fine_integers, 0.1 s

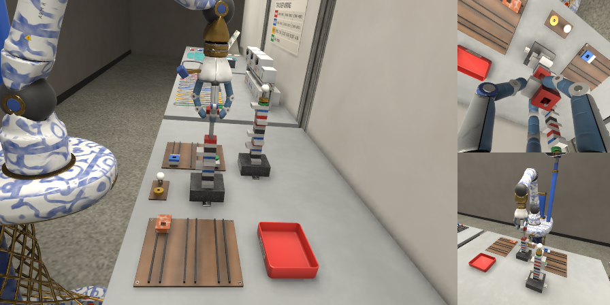R 485 45 257, 3 -1 -100, -1 100 -1, 32, tips 0 -21 145, 22 12 146, -23 13 146. Base. Camera 441 -706 513, 12 89 -43, 99 -8 10
48542,4503,25716,-161,31148,-157,3237,0,-2116,14538,2191,1225,14643,-2280,1310,14626,0,0,0

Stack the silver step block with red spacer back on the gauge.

48585,4549,25107,-168,31176,-233,1743,0,-1611,14339,695,812,14045,-793,717,13973,19,-4,0
